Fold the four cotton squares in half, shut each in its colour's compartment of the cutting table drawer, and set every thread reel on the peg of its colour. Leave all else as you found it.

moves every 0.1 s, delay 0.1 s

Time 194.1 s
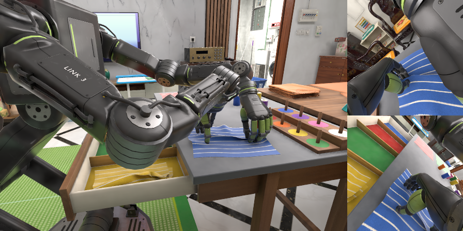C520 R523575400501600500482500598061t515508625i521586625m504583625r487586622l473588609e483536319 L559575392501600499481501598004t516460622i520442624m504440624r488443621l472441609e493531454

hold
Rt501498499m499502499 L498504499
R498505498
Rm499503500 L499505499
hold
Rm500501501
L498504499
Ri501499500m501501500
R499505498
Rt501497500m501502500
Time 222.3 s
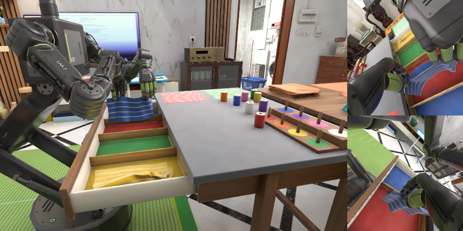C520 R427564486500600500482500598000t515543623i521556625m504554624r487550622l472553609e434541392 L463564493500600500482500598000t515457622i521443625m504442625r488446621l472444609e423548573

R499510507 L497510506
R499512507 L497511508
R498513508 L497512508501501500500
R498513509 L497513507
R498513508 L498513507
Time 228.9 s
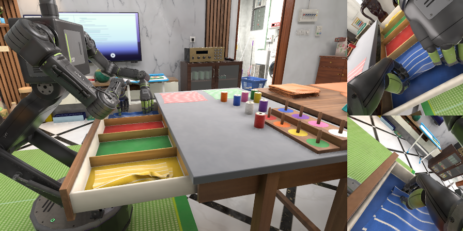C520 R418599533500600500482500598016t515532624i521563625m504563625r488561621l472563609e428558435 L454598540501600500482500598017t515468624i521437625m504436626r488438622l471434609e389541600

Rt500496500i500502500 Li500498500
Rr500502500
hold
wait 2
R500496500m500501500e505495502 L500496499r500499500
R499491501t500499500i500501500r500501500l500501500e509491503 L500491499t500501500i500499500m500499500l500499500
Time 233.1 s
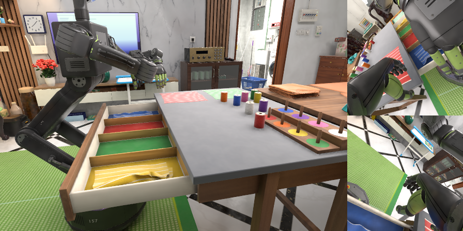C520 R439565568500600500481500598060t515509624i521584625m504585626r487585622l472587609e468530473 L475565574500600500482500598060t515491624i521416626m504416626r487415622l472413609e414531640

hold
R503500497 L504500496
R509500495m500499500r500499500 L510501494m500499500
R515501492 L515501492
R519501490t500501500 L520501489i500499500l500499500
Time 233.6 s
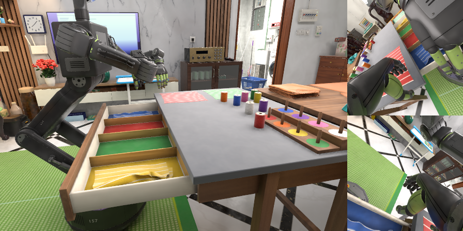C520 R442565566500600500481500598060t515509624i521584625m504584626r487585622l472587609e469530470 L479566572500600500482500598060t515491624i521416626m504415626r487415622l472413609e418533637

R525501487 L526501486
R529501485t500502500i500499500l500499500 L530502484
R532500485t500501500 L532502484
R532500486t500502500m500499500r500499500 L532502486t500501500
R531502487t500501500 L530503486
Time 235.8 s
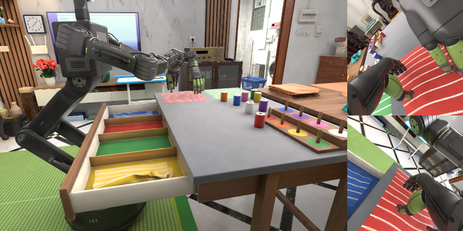C520 R495565542499600500482500598055t515512624i521581625m504581626r488582622l472583609e471524451 L532570547500600500482500598062t515492624i521414626m504414626r487414622l472411609e461531596

hold
R498501500
Re501496499
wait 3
R498502499 L500502499t500501500i500499500m500499500r500499500
R498504498 L500505499500501499500t500502500r500498500l500499500
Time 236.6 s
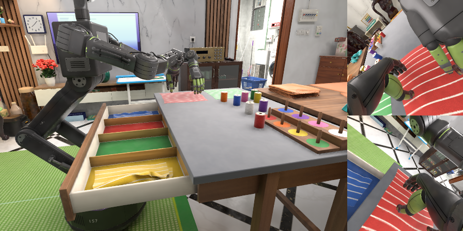C520 R495566542499600500482500598055t515512624i521581625m504581626r488582622l472583609e471523451 L532570547500600500482500598062t515492624i521414626m504414626r487414622l472411609e461531596

R498507497500500499500 L500507499
R497508496 L499509499i500499500m500499500
R497507496 L499508499
R498505497 L500506499
L500503499
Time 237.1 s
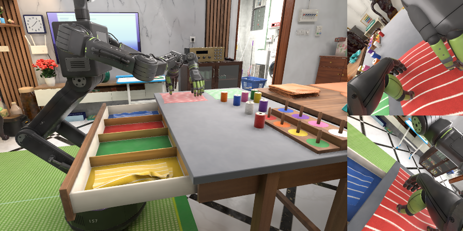C520 R494569541500600500482500598055t515512624i521581625m504581626r488582622l472583609e470525449 L532574547500600500483500598065t515494624i521413626m504413625r487412622l472411609e461533595

R499501499
hold
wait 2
L499502500
L499503500
L499504499
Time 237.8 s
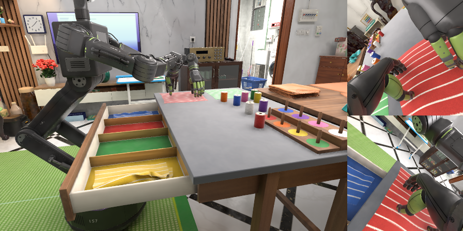C520 R494569540500600500482500598055t515512624i521581625m504581626r488582622l472583609e470525449 L532574547501600500483500598066t515494624i521413626m504413625r487412622l472411609e461533595

L499504499
L499505499m500499500
L499505500
hold
L499505500m500498500
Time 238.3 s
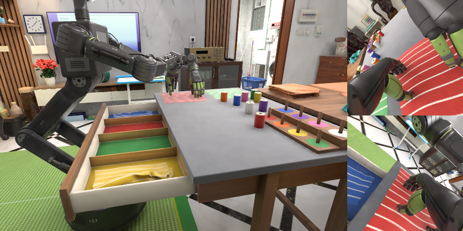C520 R494569541500600500482500598055t515512624i521581625m504581626r488582622l472583609e470525449 L532575547501600499483501598065t515494624i521413625m504414625r487412622l472411609e461533595

hold
Lt500498501m500499501r500504500l500504500
L499505499t500493500i499503500m500502500r500507500l500506500
L499505498t500488500i499505500m500503500
L499505497t501485499i499507500m500504500
L499505496t501485499l500500499
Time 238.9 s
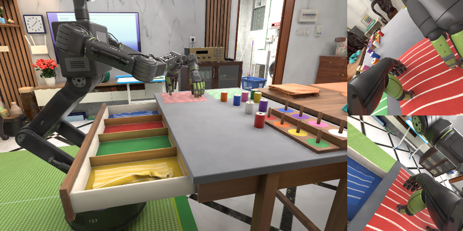C520 R494569541500600500482500598055t515512624i521581625m504581626r488582622l472583609e470525449 L532575546501600500483501598059t515489624i521415625m504416625r487419622l472417610e461533594

L499505496t501486499i500507500m500504500r500502500l500502500
L499505498t501489499i500508500m500505500r500505500l500505500
L499505498t500490499i500508500m500506500r500506500l500506500
L499505498t500492498i500508499m500506499r500506499l500506500
L499505498t500494499i500508499m500506499r500506499l500505500
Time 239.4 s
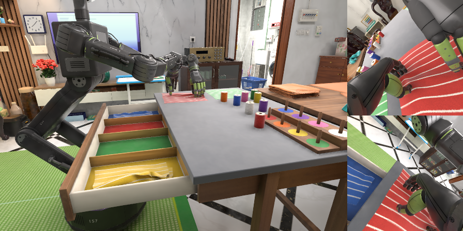C520 R494569540500600500482500598055t515512624i521581625m504581626r488582622l472583609e470525449 L533575544501600499483501598035t516474623i521423625m504424625r487425622l472423609e461533593

L499505499i500508499r500505500l500505500
L499504499m500503500r500504500
L499504499t500497500m500503501r500503500l500503500
L500505499t500495499i500507499m500503500r500503500l500502500
L500505499t500495499i500507499m500504500r500503500l500503500
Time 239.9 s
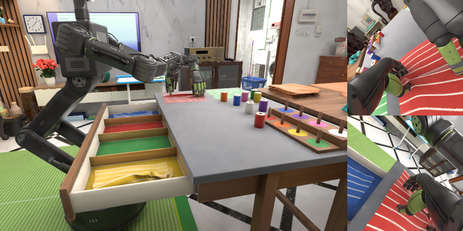C520 R494569540500600500482500598055t515512624i521581625m504581626r488582622l472583609e470525449 L533575543501600499483501598026t516470623i521428625m504429625r487431621l472429609e462533592

L499505499t500494499
L499505499i500506500m500503500r500502500l500503500
L499505499t500496500i500506500m500503500r500502500
L499505499r500502500l500502500
L499505499t500496499i500505499m500503500r500503500l500503500
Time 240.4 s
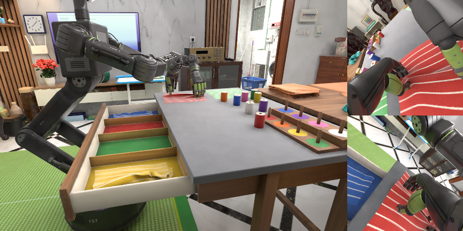C520 R494569540500600500482500598055t515512624i521581625m504581626r488582622l472583609e470525449 L533575541501600499483501598017t516466622i521434625m504433625r487434621l472433609e462533591

L499505499t500495499i500505499m500503500r500503500l500503500
L500505498m500503500r500503500l500503500
L500505498i500504500
L499505499t500496499i500504500m500502500r500502500l500502500
L499505498t500496499m500502500r500502500l500502500
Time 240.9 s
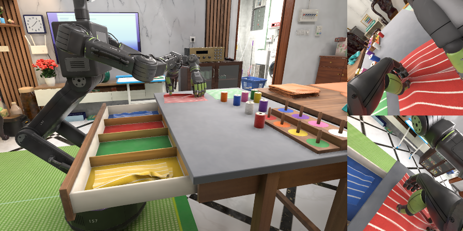C520 R494569540500600500482500598055t515512624i521581625m504581626r488582622l472583609e470525449 L533575540501600499483501598010t517462622i521438624m504437624r487438621l472436609e462533590

L499505498r500502500l500502500
L499505498t499496499i500502500m500502500r500502500l500502500
L499505499i500502500r500502500
Lt499496499m500501500l500502500
Lm500501500r500502500
Li500501500
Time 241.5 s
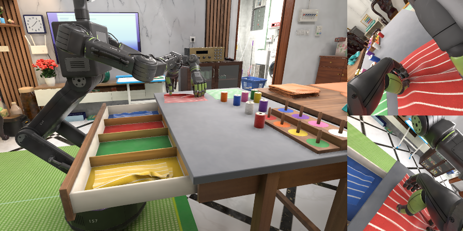C520 R494569541500600500482500598055t515512624i521581625m504581626r488582622l472583609e470525449 L534575539501600499483501598003t517459622i521442624m504440624r487442622l472441609e463532589

Lt500496499m500501500l500501500
Li500502500
Lm500501500
Lm500502500r500501500l500501500
Lt500495499
hold
Li500502500r500501500l500501500
hold
Li500503499m500503499r500501500
L499503501t500494498r500502500l500501500
L498501502
L497498506r500501500
L497496510501500501500m500502500
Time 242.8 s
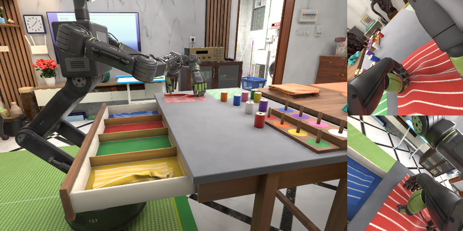C520 R494569540500600500482500598055t515512624i521581625m504581626r488582622l472583609e470525449 L533575540501600500483500598001t517458622i521443624m504442624r487445622l472443609e462533590

L497496512
L496498512
L496500512i499504499r500501500
L497500513l500501500
L498500514
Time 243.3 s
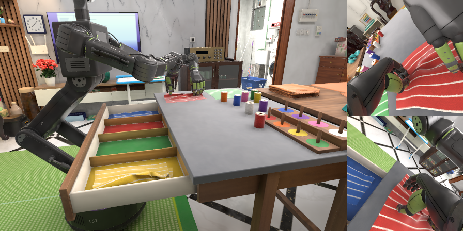C520 R494569541500600500482500598055t515512624i521581625m504581626r488582622l472583609e470525449 L532574546500600501483499598000t517458622i521443624m504442625r487445622l472443609e461533595

L498499513m500502499
L497499510t500495498
L497500507
hold
hold
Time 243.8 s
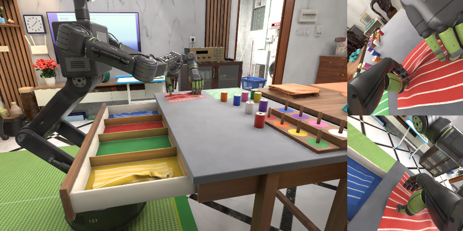C520 R494569541500600500482500598055t515512624i521581625m504581626r488582622l472583609e470525449 L531573552500600501483499598000t516458622i521443624m504443624r487446622l472444609e460533598

hold
R501502500t500501500i500499500r500499500
R503503501r500498500l500498500 L499500500
R504505501t500505500i500497500m500498500
R505506501501500500500t500503500i500497500m500497500r500497500l500497500
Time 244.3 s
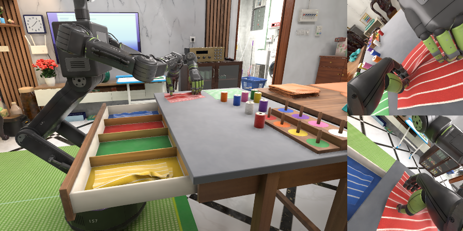C520 R495570541500600500482500598053t515513624i521580625m504581626r488580622l472582609e470526450 L531573552500600501483499598000t516458622i521443624m504443624r487446622l472444609e460533598

R506507501t500504500l500499500
R507508501t500499500i500499500m500499500l500499500
R506506501t500505499i500497499m500498499r500494500l500494500
R503504501t500501500i500499500r500499500l500499500
R501502500m500499500
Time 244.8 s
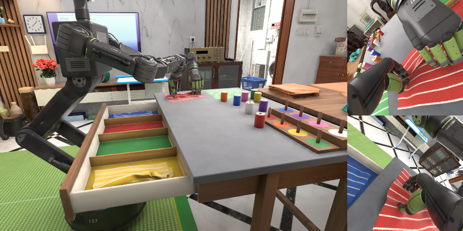C520 R499573542500600501482499598044t515518624i521576625m504578625r488575622l472577610e470527453 L531573552500600501483499598000t516458622i521443624m504443624r487446622l472444609e460533598

Rt500498500
hold
Rt500499500
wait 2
R499502500
R499503500
R499504499
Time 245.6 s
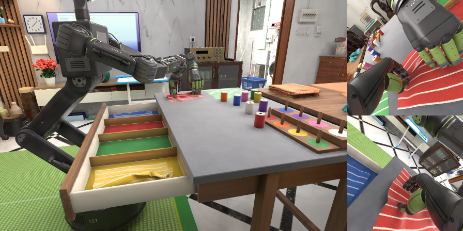C520 R499574542500600501482499598047t515516624i521577625m504578626r488577622l472579609e470527453 L531573552500600501483499598000t516458622i521443624m504443624r487446622l472444609e460533598

R499504499
R500504499
R499504499
R499504499
hold
hold
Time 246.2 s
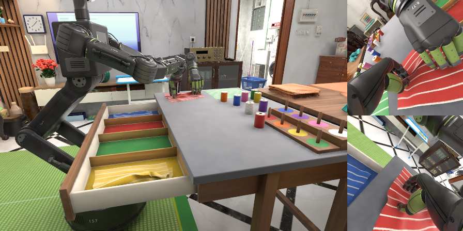C520 R499575542500600501482499598047t515516624i521577625m504577625r488577622l472579609e470528453 L531573552500600501483499598000t516458622i521443624m504443624r487446622l472444609e460533598

Rt500501500i500499500m500499500r500496500l500496500
R499504500t500506500i500497500m500498500r500494500l500494500
R499504501t500511499i500494499m500497499
R499504502t501515498i500493499m500496499
R498504503i500493499r500498500l500498500
Rt501514498i500494500m500497500r500498500l500498500
R498503503t501509499i500494500m500496500r500497500l500497500
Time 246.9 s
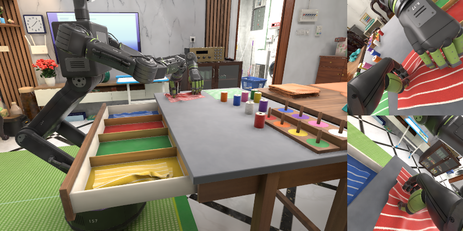C520 R499575543500600501482500598033t515525623i521571625m504573625r488571622l472573609e470528454 L531573552500600501483499598000t516458622i521443624m504443624r487446622l472444609e460533598

R497503503t501508499r500497500l500497500
R498504502t500506499i500495499m500496500r500496500l500495500
R498504501t500506499i500495499m500496500r500495500l500495500
R498503501m500496499
R498504501t500505499i500496500r500497500l501497500
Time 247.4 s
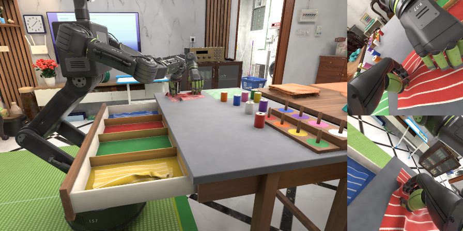C520 R499575545500600501482499598019t516533623i521565624m504568625r488565622l472567610e470528455 L531573552500600501483499598000t516458622i521443624m504443624r487446622l472444609e460533598

R498504502t500506499i500496500m500497500r500497500l501497500
R498504502
R498504502t500507498i500496499m500498500
R498504503t500509498i500496499m500497500r500498500l500498500
R497504504
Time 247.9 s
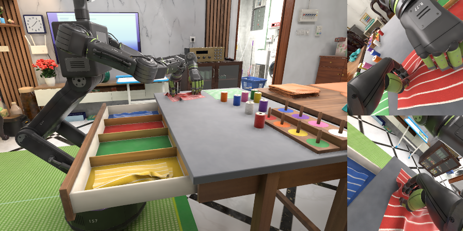C520 R499575545500600501482499598016t516532623i521562624m504564624r488562622l473564610e470528456 L531573552500600501483499598000t516458622i521443624m504443624r487446622l472444609e460533598

R497503504r500498500
Rt501510498i500497500m500498500r500498500l500498500
R498503503
Rt501509498i500497500r500498500l500498500
Rt501510497i500497499m500498499r500498500l500498500
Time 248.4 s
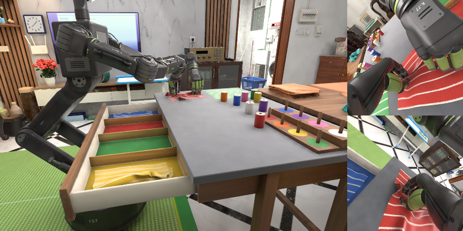C520 R498575546500600500482500598010t516535623i521558624m504561624r488559622l473561610e470528457 L531573552500600501483499598000t516458622i521443624m504443624r487446622l472444609e460533598

hold
Rm500498500r500498500l500498500
hold
hold
R498504499i500498500
hold
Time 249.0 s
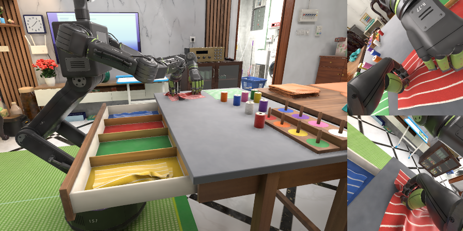C520 R498575547500600501482499598005t516538622i521557624m504559624r488556622l473558610e470528457 L531573552500600501483499598000t516458622i521443624m504443624r487446622l472444609e460533598

hold
Rt500507498i500497500m500499500
hold
Rr500499500l500499500
R498503499t501508498m500498500
Ri500497499r500498500 Lt500496499i500503499m500501500r500499500l500499500
Rl500499500 Lt499503501i500499500m500498500r500495500l500495500
R497502499t501508497i500496499m500498499l500499500 L499501499500500499500t499516502i500489501m500488501r500488500l500487500
R497502499499500501500 Lt499522502i500484501m500484501r500484500l500483500
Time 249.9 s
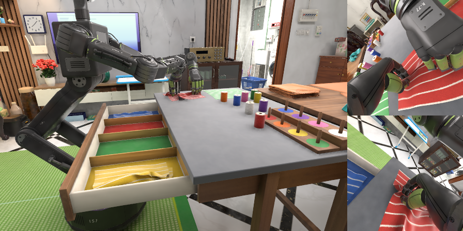C520 R498575547500600501482499598003t515539623i521556624m504557624r488554622l472557610e470528457 L531573552500600501483500598006t516461623i521441624m504440624r487441622l472439609e459533598

R498501499l500499500 L500501500t499516502i500488501m500489501r500490500l500489500
R498500499t501507498 L501500500t500519500i500483500m500484500r500482500l500486500
R497498498 L501498499t500508500i500493500m500494500r500491500l500492500
R497497498 L502497499t500511500i500489500m500489500r500487500l501490500
R498497498i499495498m500499500r500499500 L503497500t500505500i500496500m500496500r500495500l500494499
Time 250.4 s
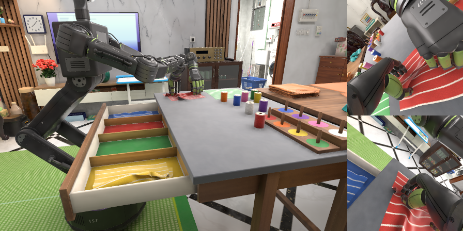C520 R497574547499600500482500598000t516542622i521557625m504556624r488554622l472556610e470527457 L532573553500600500483500598050t515485624i521421625m504421625r487421622l473419610e460532597

R499497499l500499500 Lt500505500i500495500m500495500r500494500l500495500
R499498500t500505498 L501499499t500503500l500496500
L500500499
hold
hold
L499500499500499500500
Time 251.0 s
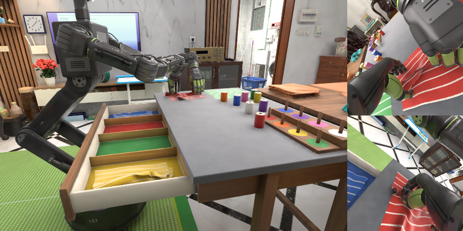C520 R497573547499600500482500598000t515542622i521557625m504557624r488553622l472555610e471527457 L533572553500600500483500598060t515491624i521416625m504416625r487415622l473413609e461531597

hold
hold
L499501500
L499502500
L499503499499500500500
L499503499
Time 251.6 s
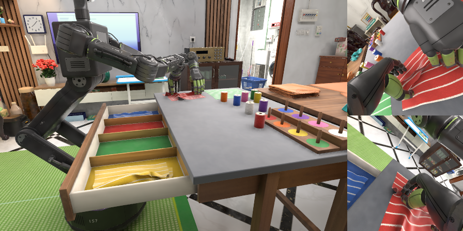C520 R497573547499600500482500598000t515542622i521557625m504557624r488553622l472555609e471527457 L533572553500600500482500598060t515491624i521416625m504416625r487415622l473413609e460532597

L499503499
L499503499
L499503499
L499503500
L499503500
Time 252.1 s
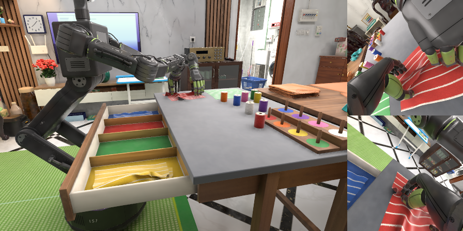C520 R497573547499600500482500598000t515542622i521557625m504557624r488553622l472555609e471527457 L533574553500600499482501598060t515491624i521416625m504416625r487415622l473413609e460532597

L499503499
L499504499
L499504499
L499504500
Lm500499500
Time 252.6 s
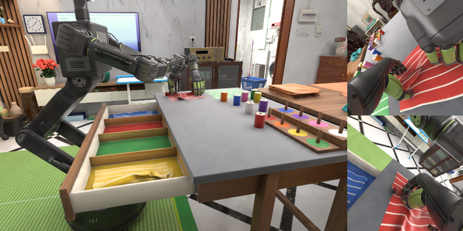C520 R497573547499600500482500598000t515542622i521557625m504557624r488553622l472555609e471527457 L533575552501600499482501598060t515491624i521416625m504416625r487415622l473413609e460533596

L499504500t500502500i500497500m500496500r500497500l500498500
L499504499t500503500m500495500
L499504497t500506500i500495500m500492500r500495500l500497499
L499504497t500506500i500495500m500492500l500497499
L499504497t500508500i500493500m500491500r500496500l500496498
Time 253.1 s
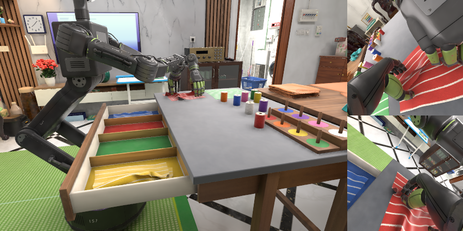C520 R497573547499600500482500598000t515542622i521557625m504557624r488553622l472555609e471527457 L533575552501600500482501598067t515494624i521413625m504411625r487410622l473410609e460533596

L499504497t500509500i501492500m500492501r500497500l500496499
L500504497t500511499i501492499m500490500r500495500l500495498
L500504497t500510499i500496500m500491500l500497499
L499503496t500510499i500497500m500487500r500494500l500496498
L499503495t500508499m500487500
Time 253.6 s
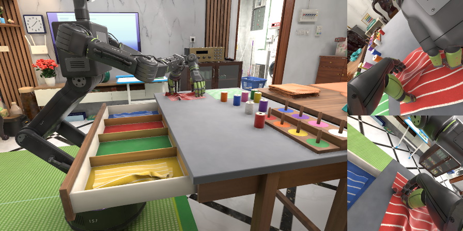C520 R497573547499600500482500598000t515542622i521557625m504557624r488553622l472555609e471527457 L533575550501600499482501598088t515506624i521403625m504405625r487404622l473404606e461533595

L499503495t501508498i500496500m500486499r500494500l499495498
L499503495t501503499i500497500m500487499
L499503494t501500500i500495500m499486499r500495500l500496498
L500503494t500497501l500498499
L500503495t500500501i500495499m499489499r500495500l500497498
